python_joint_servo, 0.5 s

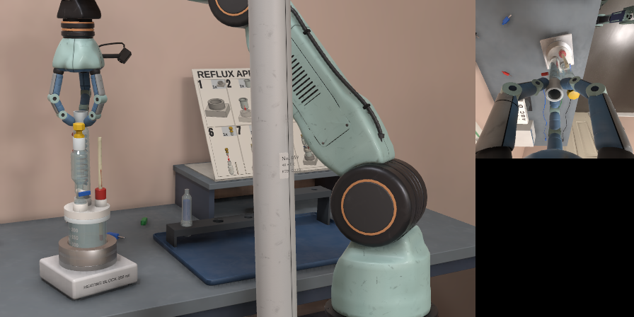R joints -35 27 59 -4 88 -117, 470 314 1201, 0 -1 -100, -89 46 0, 21, tips 0 -19 146, 16 9 145, -15 9 145. Torso joints 289. Base. Camera -776 640 1403, 86 -46 -21, -46 -89 3
arm.servo_j([-0.612, 0.480, 1.031, -0.077, 1.535, -2.050])
arm.gripper.move(0.021)
arm.move_thumb(0.000, -0.019, 0.146)
arm.move_index(0.016, 0.009, 0.145)
arm.move_middle(-0.015, 0.009, 0.145)
torso.move(0.289)
base.move(0.000, 0.000, 0.000)

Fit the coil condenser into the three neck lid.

arm.servo_j([-0.610, 0.477, 1.058, -0.076, 1.511, -2.050])
arm.gripper.move(0.006)
arm.move_thumb(0.000, -0.010, 0.142)
arm.move_index(0.002, 0.002, 0.138)
arm.move_middle(-0.002, 0.001, 0.138)
